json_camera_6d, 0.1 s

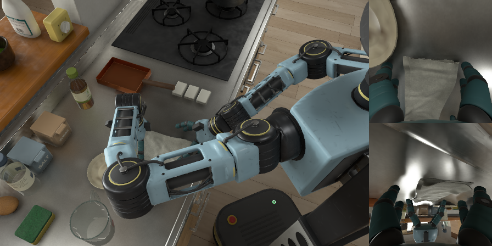R -3 70 994, -70 41 58, 5 85 -53, 112, tips 18 -67 131, 19 85 121, -19 66 131, -19 -65 131. L -154 67 1011, 1 53 85, 7 -85 53, 112, tips 19 66 131, 19 -78 126, -19 -74 127, -19 70 130. Camera 895, 0 -55 -83
{"right": {"position": [-0.003, 0.070, 0.994], "rotation": [0.713, 0.340, 0.613, 0.053, 0.846, -0.531], "gripper": 0.112, "thumb": [0.018, -0.067, 0.131], "index": [0.019, 0.085, 0.121], "middle": [-0.019, 0.066, 0.131], "ring": [-0.019, -0.065, 0.131]}, "left": {"position": [-0.154, 0.067, 1.011], "rotation": [-0.998, -0.057, 0.042, 0.070, -0.846, 0.529], "gripper": 0.112, "thumb": [0.019, 0.066, 0.131], "index": [0.019, -0.078, 0.126], "middle": [-0.019, -0.074, 0.127], "ring": [-0.019, 0.070, 0.130]}}

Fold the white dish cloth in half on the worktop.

{"right": {"position": [-0.003, 0.067, 0.996], "rotation": [0.713, 0.341, 0.613, 0.053, 0.846, -0.531], "gripper": 0.112, "thumb": [0.018, -0.067, 0.131], "index": [0.019, 0.067, 0.131], "middle": [-0.019, 0.066, 0.131], "ring": [-0.019, -0.066, 0.131]}, "left": {"position": [-0.153, 0.063, 1.013], "rotation": [-0.997, -0.057, 0.042, 0.071, -0.846, 0.528], "gripper": 0.112, "thumb": [0.019, 0.066, 0.131], "index": [0.019, -0.067, 0.131], "middle": [-0.019, -0.067, 0.131], "ring": [-0.019, 0.067, 0.131]}}
